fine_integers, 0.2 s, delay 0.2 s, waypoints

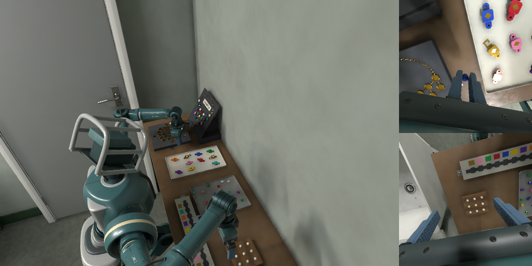R 353 -326 237, 0 0 -100, 0 100 0, 110. L 376 427 66, 0 -1 -100, -52 -86 1, 14. Base. Camera 157 -792 1124, 21 75 -63, 95 -31 -5
35316,-32575,23674,1,31414,20,11000,37564,42658,6633,30155,-8402,109,1393,0,0,0

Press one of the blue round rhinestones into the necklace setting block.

35316,-32564,23678,2,31416,7,11000,36841,53404,6633,31039,-4479,171,0,11,-38,-1
